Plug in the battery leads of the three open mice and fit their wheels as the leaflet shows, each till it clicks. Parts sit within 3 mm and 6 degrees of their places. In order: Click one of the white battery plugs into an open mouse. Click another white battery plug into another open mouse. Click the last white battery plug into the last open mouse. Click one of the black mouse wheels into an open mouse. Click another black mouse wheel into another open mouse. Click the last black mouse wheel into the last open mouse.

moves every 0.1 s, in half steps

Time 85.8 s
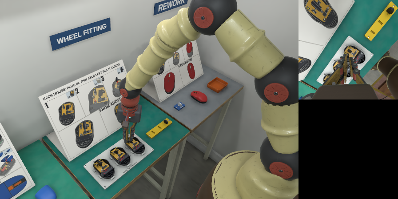C542 R491709421500600500600500499006e541552389

R447498455497404501500
R446496457499406502500
R454504460499410502500
R464518470499420502500
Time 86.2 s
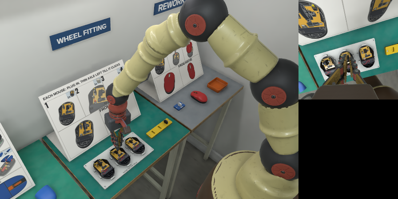C542 R481710412500600500581500559006e536554384

R479522483499442502500
R494514493499472502500
R501500498499492502500
hold
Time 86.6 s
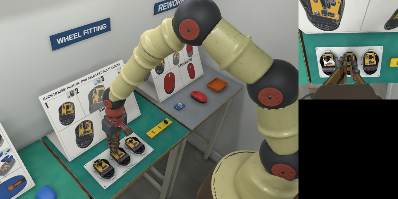C542 R479713411499600499568501573006e533557384

R504496502500500500500
hold
hold
hold
R503496499
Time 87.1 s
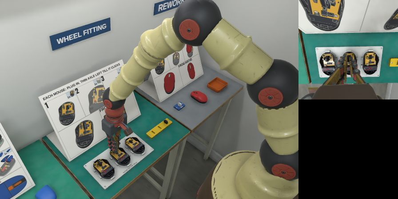C542 R479713411500600499568501573006e533557384

R504496500
hold
R504496502
hold
hold
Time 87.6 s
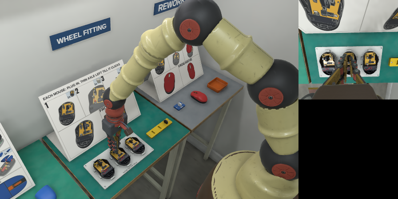C542 R479713411500600499568501573006e533557384

R507502503503500497500
R511506505507500494500
R512504503507500494500
hold
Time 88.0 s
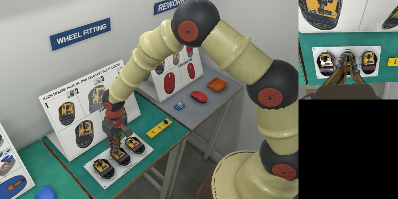C542 R480714411503600502568497573006e532557383

hold
hold
R502498501
hold
hold
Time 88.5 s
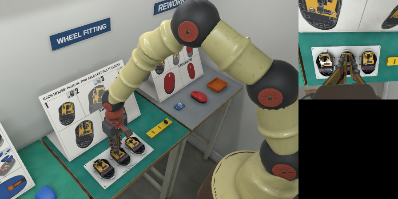C542 R480714411503600503568496573006e532557383

R501498503
hold
hold
hold
hold
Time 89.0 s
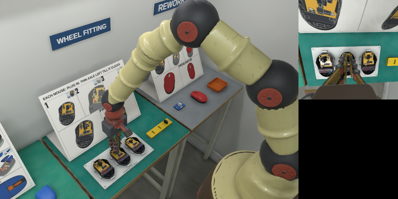C542 R480714412503600503568496573006e532558383

R504496502503500499500
R504498502
R504500502501500498500
R502502501
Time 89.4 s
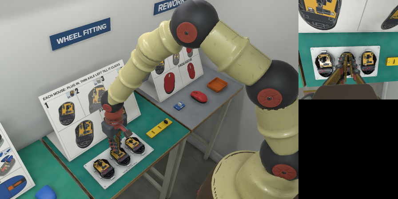C542 R480715412504600504568495573006e531558383

R501500503
R504498500
R505498498
R504500500
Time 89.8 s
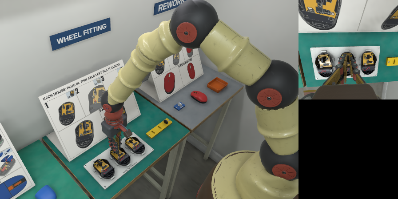C542 R480715412504600504568495573006e531558383

R502502501
R502504501
R501506498500498500500
R499506497
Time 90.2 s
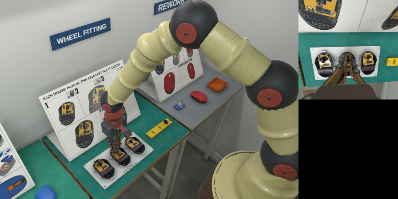C542 R480715412504600504568494574006e531558383

R498506495503498499500
R497500497503498499500
R498500495500496500500
hold
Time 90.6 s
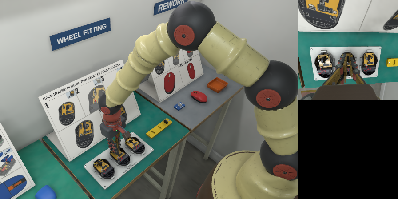C542 R480716411506600505566493575006e530559382

R498498495
R500498496499502502500
R501496498498502504500
R503496499498506504500
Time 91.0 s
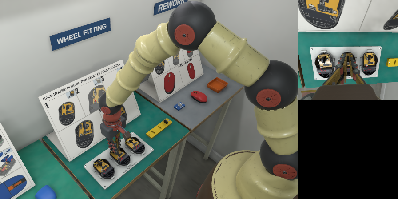C542 R480716411505600505567494574006e530559382

R502496501498508504500
hold
hold
hold
R504496502497496503500
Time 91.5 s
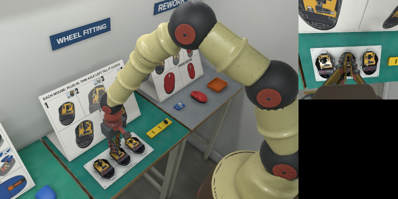C542 R480716411504600504569494572006e530559383

R505496504493492506500
R505494504493492506500
R503494503493496506500
R502496501
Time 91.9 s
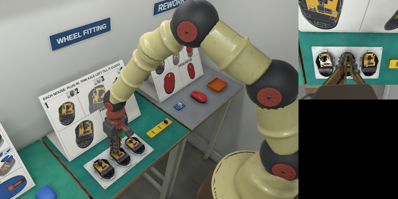C542 R480715412500600500566500575006e532558385

hold
hold
hold
hold
R504494500
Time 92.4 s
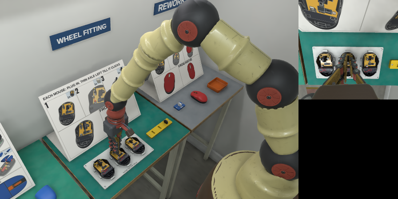C542 R480716412500600499566501575006e532558385

hold
hold
hold
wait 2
R501498498
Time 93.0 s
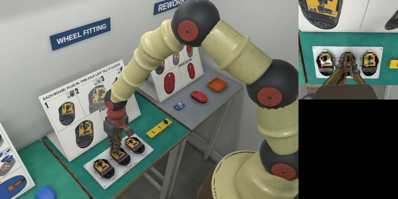C542 R480715412500600499566501575006e532558385

hold
R501500498
R501500498503500499500
R501500498503500497500
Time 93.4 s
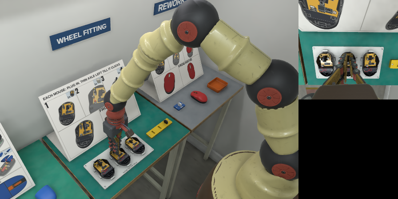C542 R480716411500600500566499575006e532558385

R500498496
hold
R501500498
hold
R503498499497502501500
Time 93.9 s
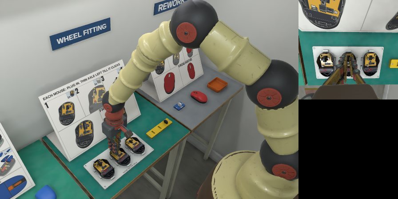C542 R479716411501600501566498575006e531558384

R504496502
R506496502499506502500
R506496502499508502500
hold
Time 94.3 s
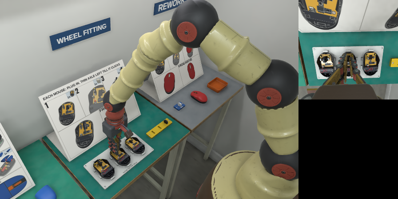C542 R480716411500600500569500573006e532558384

hold
hold
R502496501500500500514
R502496501500500500507
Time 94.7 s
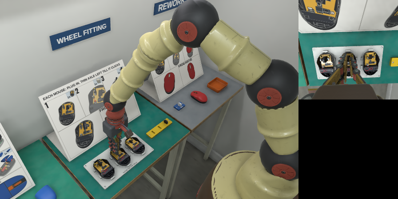C542 R480716411500600500569500572006e532558384

hold
hold
hold
hold
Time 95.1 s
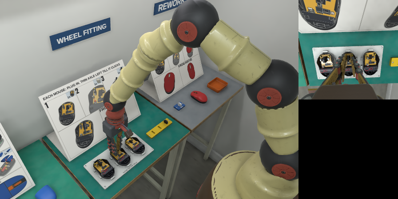C542 R480715411500600500569500572015e532558384

hold
hold
R504494502500500500505
R506476502499502502500
R513458510
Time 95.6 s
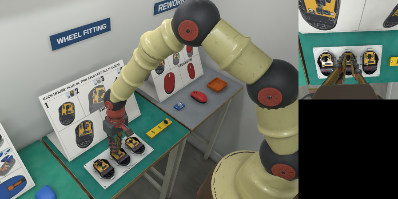C542 R480713411500600500570500572014e533557384

R540460534
R572476557
R591492574
R591494578
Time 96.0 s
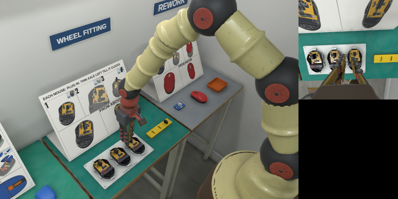C542 R494709423499600499570501571018e541552389

R591496580
R590496577
R591498574
R591498574
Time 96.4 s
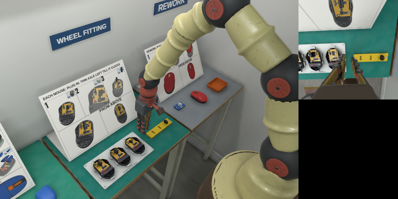C542 R511709438499600499570501572018e551551398

R593500574
R590500575
R588502577
R584504575
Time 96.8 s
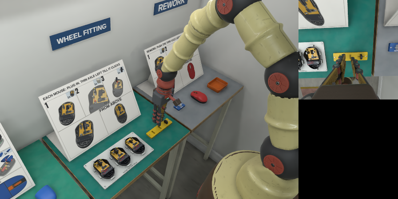C542 R529710453499600499570502572018e561551406

R568512560
R546518540
R524516516
hold
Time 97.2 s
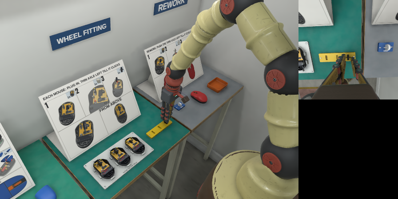C542 R538713460499600499570501571018e566554413

R501496498
hold
hold
hold
hold
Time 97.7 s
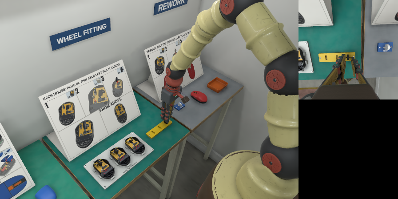C542 R538713460500600499570501572018e566554413

R496496498
hold
hold
hold
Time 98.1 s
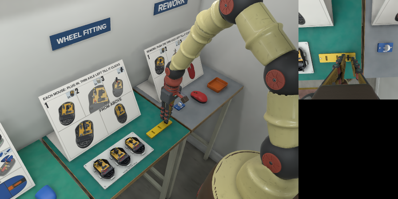C542 R537713461500600499570501572018e565554413

R502504496
R502512496
R502518496
R502516496
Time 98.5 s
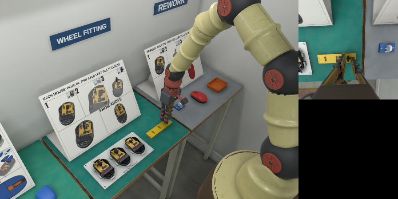C542 R537716461500600499570501572018e565556414

R502510496
hold
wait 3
R501496498500500500482
hold
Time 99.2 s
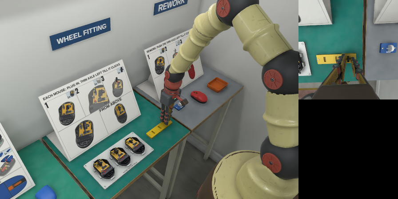C542 R537717460500600499570501572018e564557415

hold
hold
hold
hold
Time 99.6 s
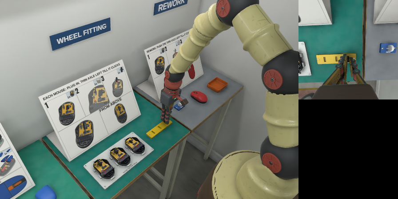C542 R537717460500600499570501572007e564557415

hold
hold
R502494496
R502478496
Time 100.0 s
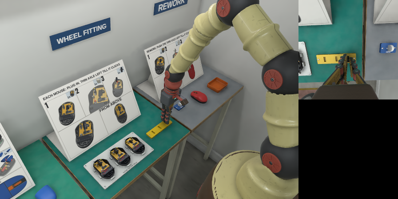C542 R537717460500600499570501572006e564557415

R497460492
R476456479500498500500
R453466462
R430480444
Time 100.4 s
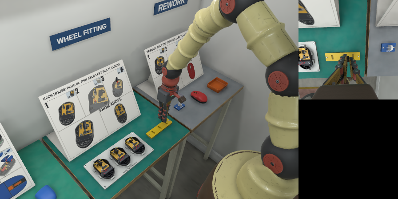C542 R531710456500600500569500572006e564552409

R419490433500498500500
R416492429
R417492432499498502500
R417494432
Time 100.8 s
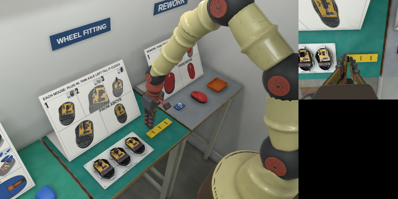C542 R514709442500600500568500573006e555551401

R417498432499496502500
R419498433
R422500436
R440510452
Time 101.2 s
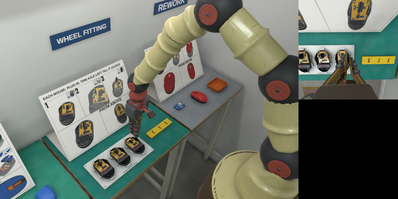C542 R498709429501600500567499574006e546552393

R462522472
R485518490497498503500
R496506498
R502496501499500502500
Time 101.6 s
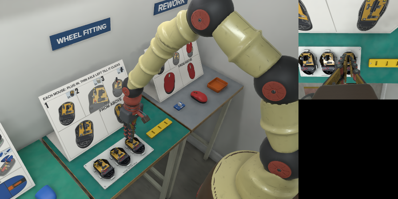C542 R494712427500600499567501575006e542555393

hold
hold
R502498501
hold
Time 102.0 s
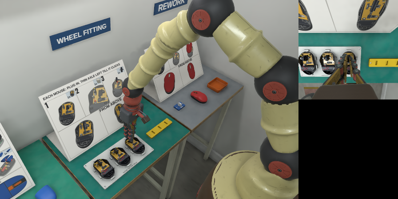C542 R494712427500600499567501574006e542555393

hold
R506498502
hold
hold
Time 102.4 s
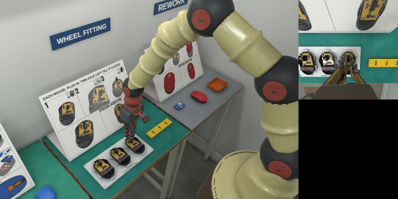C542 R495712427500600499567501574006e542555393

R502496501
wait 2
R506502502503500499500
R507508505506500496500
hold
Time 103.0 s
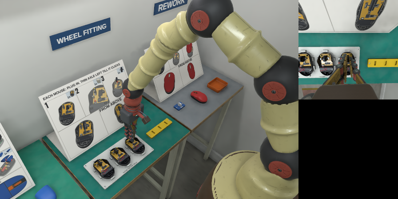C542 R495714428501600501567498574006e541556393

hold
R502496501
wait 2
R504500500500502500500
R506504500500504500500
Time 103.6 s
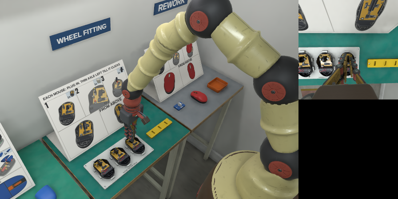C542 R495714428502600502567497574006e541556393

R504504500500504500500
R502500501
R503498499
hold
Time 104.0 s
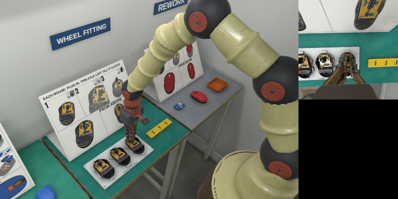C542 R496715428502600502569497573006e540557393

R503500499
R500500500
hold
R502498501
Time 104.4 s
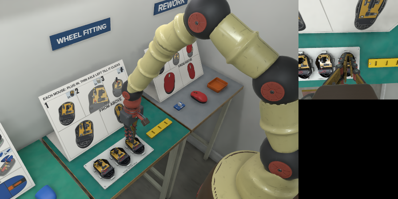C542 R495715428502600502569497573006e540557393

hold
hold
hold
R501496498500498500500
R499496497497494501500
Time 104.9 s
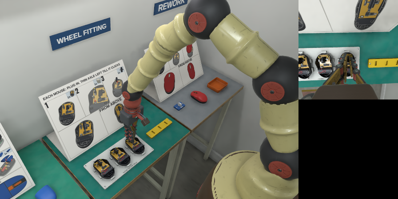C542 R496716428502600502568497573006e540557393

R499498497
R501500498500498500500
R501500498503500499500
R499500497503500497500
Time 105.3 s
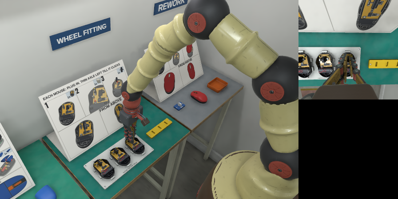C542 R495716427502600502567497575006e540557393

R498500495
R498500495
R500502496
hold
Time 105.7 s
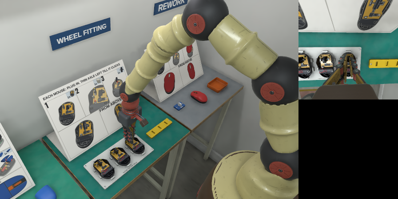C542 R494716427503600503567496574006e539558392

R501500498499500502500
R503500499497502503500
R504498500497504503500
R504498502499508502500
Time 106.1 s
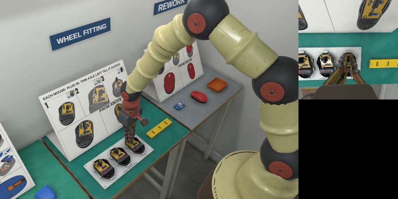C542 R495716427502600501568498573006e539557393

hold
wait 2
R503498499500500500514
R503498499500500500507
hold
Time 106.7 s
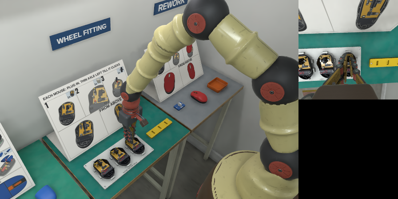C542 R495716427502600502569497572006e539557393

hold
hold
hold
R502488501499500502500
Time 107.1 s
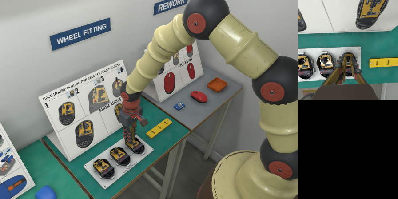C542 R495716427502600502569497572013e539557393

R504470500497500503500
R514448493496498505512
R532438480
R547436469
